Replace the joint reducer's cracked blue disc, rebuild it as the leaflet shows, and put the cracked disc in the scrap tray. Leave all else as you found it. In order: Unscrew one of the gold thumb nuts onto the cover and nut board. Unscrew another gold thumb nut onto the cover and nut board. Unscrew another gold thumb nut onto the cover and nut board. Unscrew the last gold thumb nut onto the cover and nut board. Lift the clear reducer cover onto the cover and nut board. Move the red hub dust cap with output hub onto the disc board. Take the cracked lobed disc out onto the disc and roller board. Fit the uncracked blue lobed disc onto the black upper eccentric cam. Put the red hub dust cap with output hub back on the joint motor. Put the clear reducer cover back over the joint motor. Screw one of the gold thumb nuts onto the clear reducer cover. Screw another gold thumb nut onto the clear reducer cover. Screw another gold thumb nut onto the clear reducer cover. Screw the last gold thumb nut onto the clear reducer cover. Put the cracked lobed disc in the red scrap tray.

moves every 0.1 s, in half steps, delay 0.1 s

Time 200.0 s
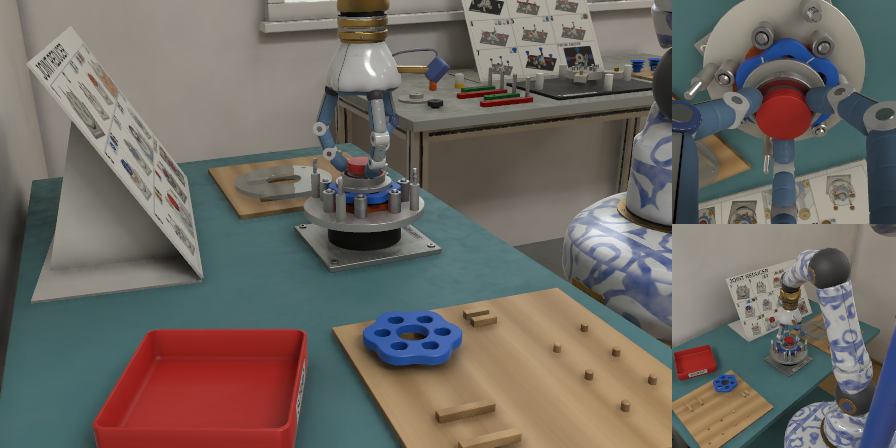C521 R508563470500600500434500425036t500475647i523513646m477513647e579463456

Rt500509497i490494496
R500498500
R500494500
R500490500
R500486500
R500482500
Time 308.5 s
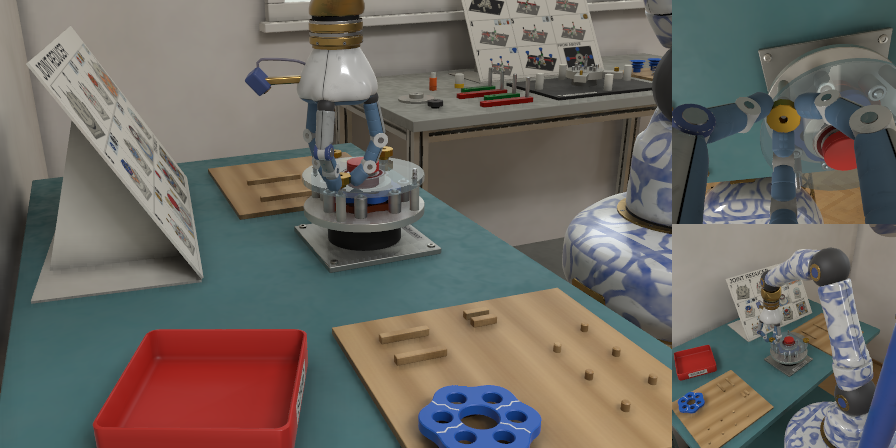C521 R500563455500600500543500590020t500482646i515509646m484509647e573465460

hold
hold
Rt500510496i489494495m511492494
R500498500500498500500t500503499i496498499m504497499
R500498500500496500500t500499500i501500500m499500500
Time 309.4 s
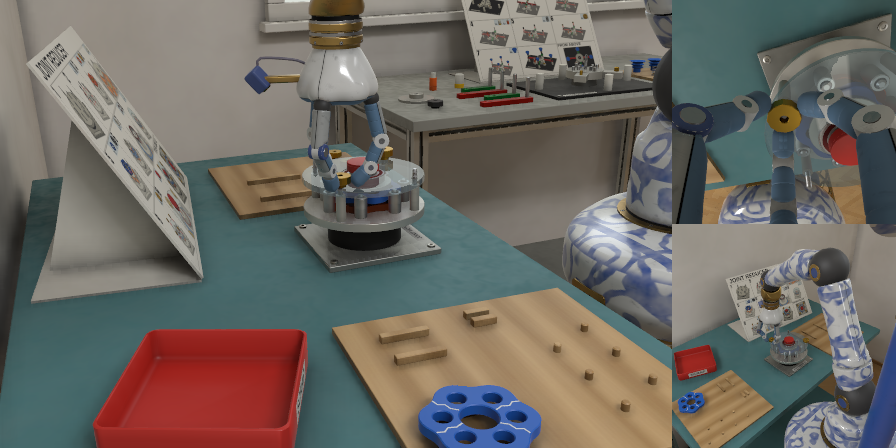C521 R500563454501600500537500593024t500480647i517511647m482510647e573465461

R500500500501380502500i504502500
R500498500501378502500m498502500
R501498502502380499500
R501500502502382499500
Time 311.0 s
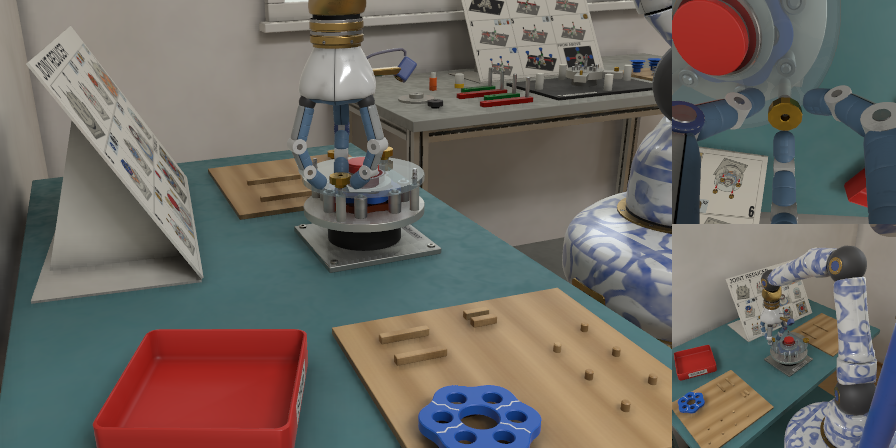C521 R500563455500600500504500400034t500475647i521513646m478513647e571466476

R501500502500382500500e493508530
R500500500502380499500
R500500500501380502500
R500500500501380502500
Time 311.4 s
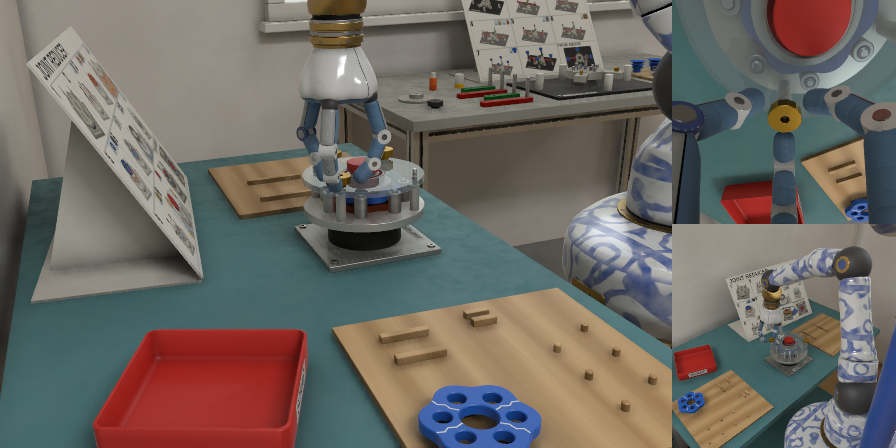C521 R500563455500600500580500440034t500475647i521513646m478513647e570468481

R501500502500392500500
R500500500500434500500
R500500500500474500500
hold
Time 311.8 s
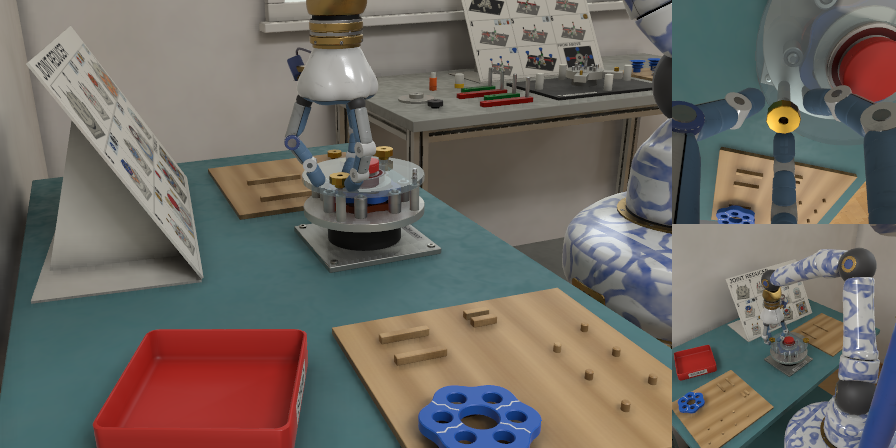C521 R500563455500600500600500509034t500475647i521513646m478513647e569469486

hold
Rt500503500i499499501m502498500
Rt500505500i497498501m504497500
Rt500505500i496497500
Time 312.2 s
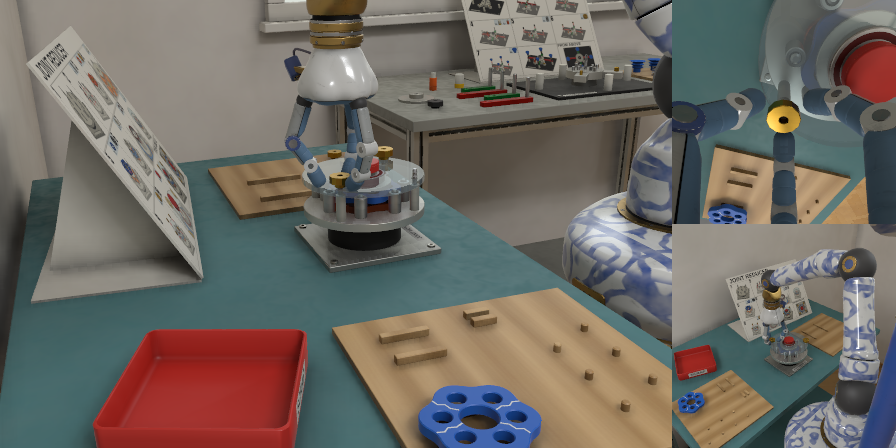C521 R500563455500600500599500511032t500477647i521512647m479512647e569469486

Rt500505500i495497500m505498500
Rt500505500i495497500m505498500
Rt500501500i495497500m501500500
Rt500503498i496498498m504497498
Rt500508496i491495495m510494495
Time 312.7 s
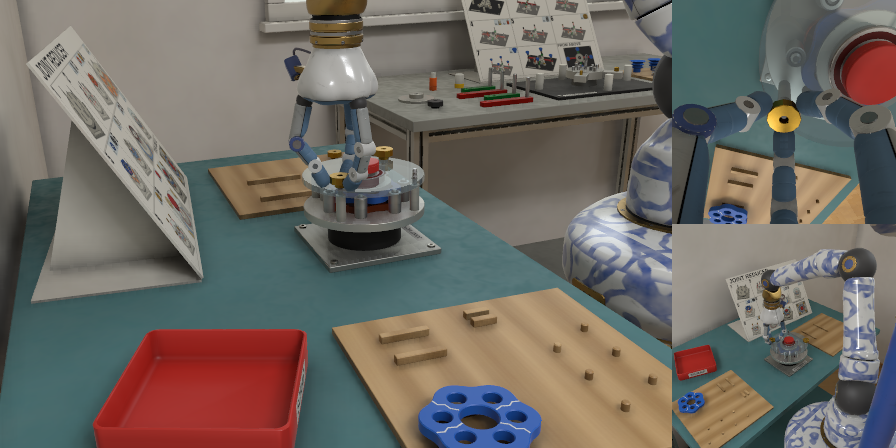C521 R500563455500600500599500511021t500482646i515509647m482510647e569469486

Rt500510496i489494494m513493494
Ri490494494
R500498500500508500500
R500498500500550500500
R500500500500594500500
R500500500500616500500i489494494m512492493
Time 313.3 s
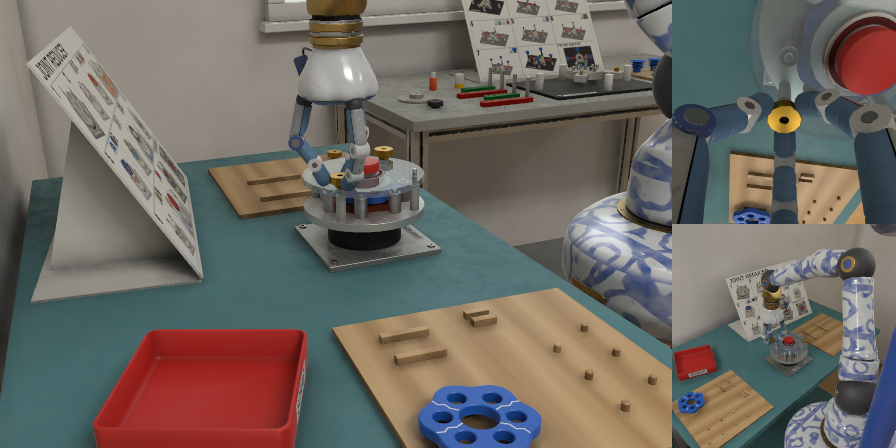C521 R500563455500600500599500486021t500483647i516509646m484511647e569469485

R500498500500622500500t500510495i486494493m512490493
R500498500500622500500t500511495i484493492m513489492
R500498500497620499500m513489492e505494481
R500498500497620499500i483493492
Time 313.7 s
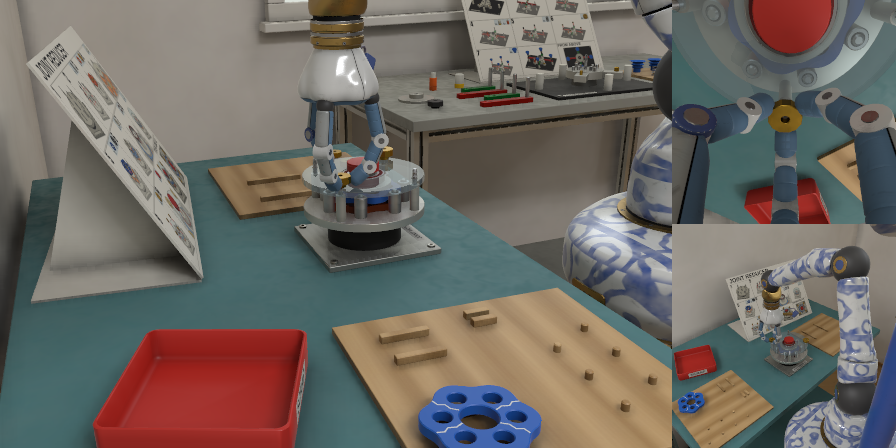C521 R500563455500600500552500414020t500483646i516509646m485510646e570467479

R500498500500622500500
R499498498500622500500
R499498498500620500500
R498498501500620500500
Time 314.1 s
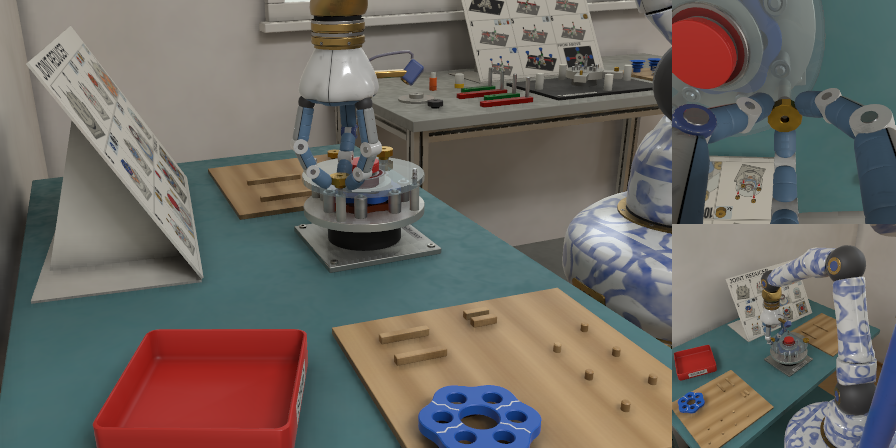C521 R500563455500600500465500406020t500483646i516509647m484510646e572465474

R498498501498620501500
R498498501498620501500
R498500501499620498500
R498500501499620498500
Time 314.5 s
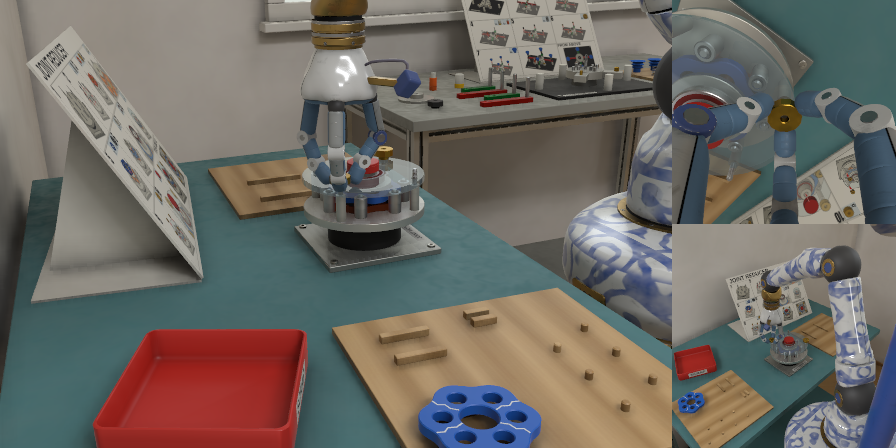C521 R500563455500600500405500469020t500483647i516508647m485510646e572465469

R498498501500622500500
R498498501501620502500t500512494i483494491m512489492e504500491
R498500501498620501500
R499498503498620501500
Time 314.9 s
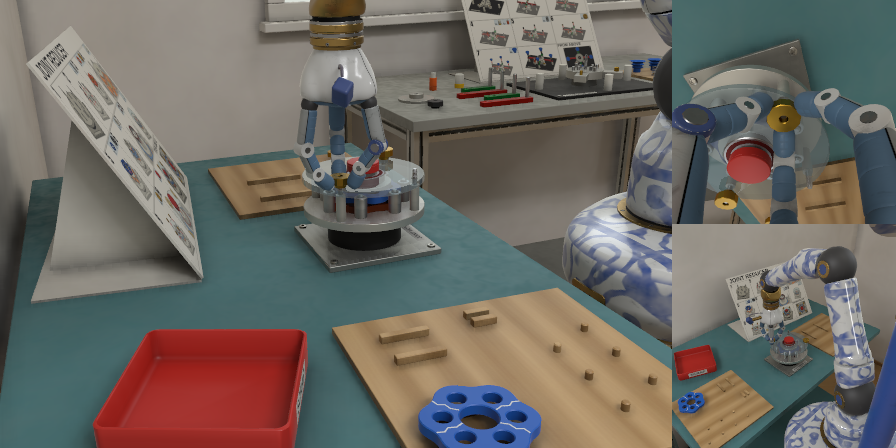C521 R500563454500600500417500555020t500482647i516508646m484509646e572465466

R501498502500618500500
R500498500500620500500
R500498500500622500500
R501498502500620500500
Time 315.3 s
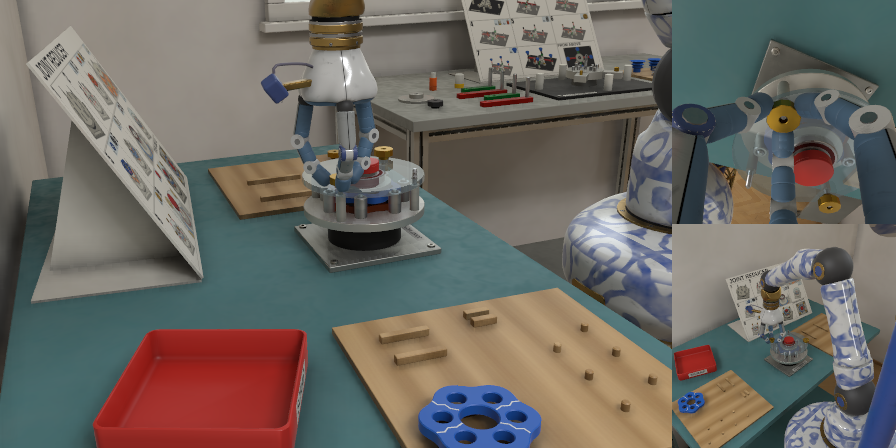C521 R500563454500600500490500600020t500482646i515509646m483509646e573465463

R501498502500612500500
R500498500500570500500
R502498499500526500500i485493492m514491492
hold
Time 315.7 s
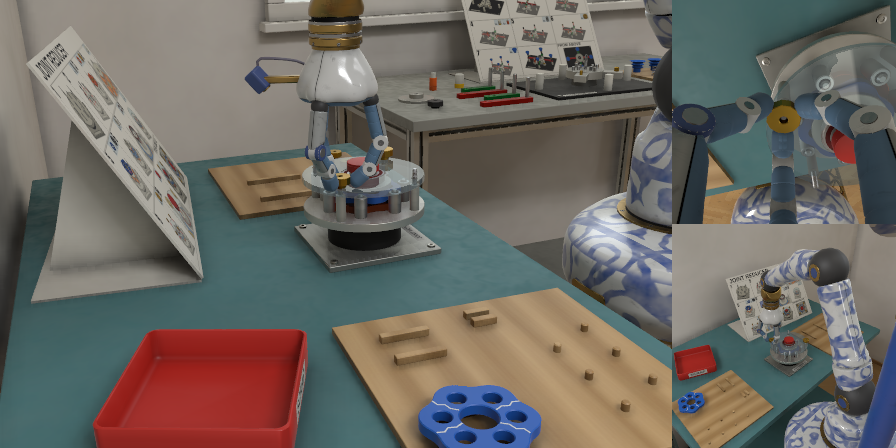C521 R500563455500600500552500585020t500483646i515509646m483509646e573465460

Rt500510496i488494494m512492494
Rt500508496i490495495m510493495
Rt500503499i496498499m503498499
R500498500500498500500t500499500i500501500m499500500
R500498500500496500500t500499500i500501500m499500500
R500500500500486500500t500498499i501501499m498500499
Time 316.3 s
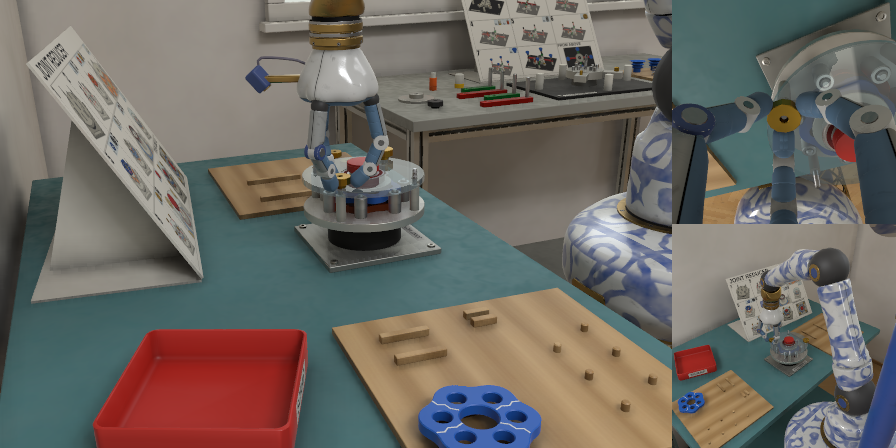C521 R500563455500600500552500585022t500481647i516510647m482510647e573465460

R500500500500448500500t500498499i501501499m498501499
R500500500500408500500t500495500i504502500m496502500
R500500500500386500500i504502500m497503500
R501500502500382500500m499502500
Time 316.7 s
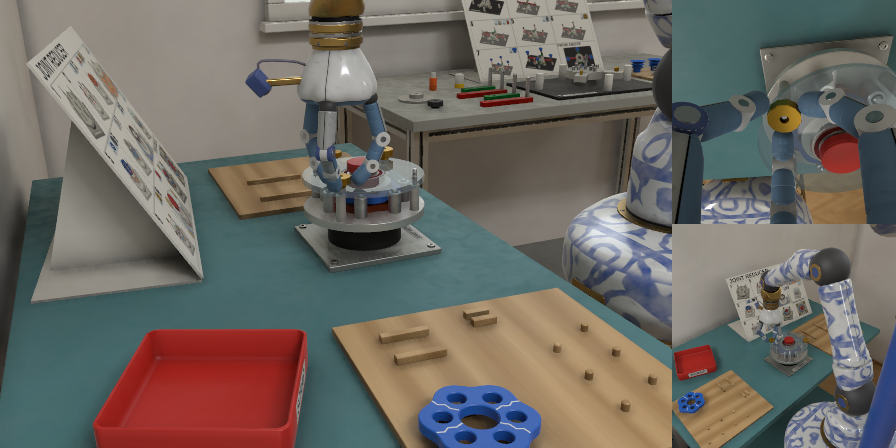C521 R500563454500600500518500598028t500478646i518511646m480511646e573465461

R501498502500380500500m500501500
R500498500501380502500i501500500
R500500500501378502500e499500522
R500500500502380499500
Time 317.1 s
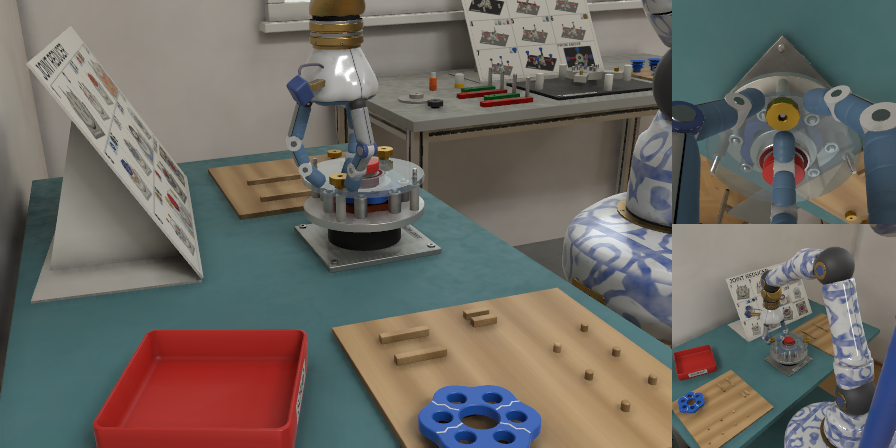C521 R500563455500600500435500576033t500475646i521513646m478513646e573465464

R501500502502382499500
R500500500500382500500
R500500500500380500500
R500500500502378499500
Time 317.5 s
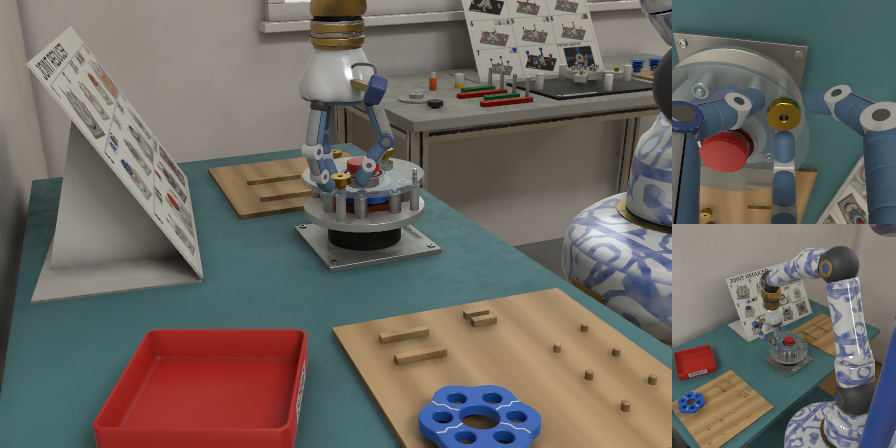C521 R500563455500600500400500497034t500475647i521512646m478513646e572465468

R500500500502380499500
R500500500500382500500
R500500500500380500500
R500498500500378500500e495504526
